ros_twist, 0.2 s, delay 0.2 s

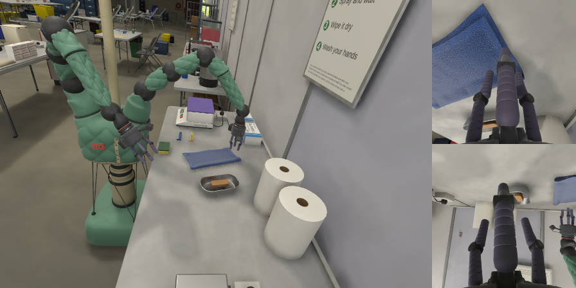R 421 278 180, 17 65 -74, -86 -26 -43, 67. L 99 729 66, 0 0 -100, -33 94 0, 40. Camera 1212 427 759, -84 14 -52, 8 99 14

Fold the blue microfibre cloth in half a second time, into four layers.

right_twist: {linear: {x: 0.000, y: 0.000, z: 0.000}, angular: {x: 0.00, y: 0.00, z: 0.00}}
right_gripper: {position: 0.067}
left_twist: {linear: {x: -0.009, y: -0.005, z: -0.093}, angular: {x: 0.00, y: -0.02, z: 0.03}}
left_gripper: {position: 0.040}
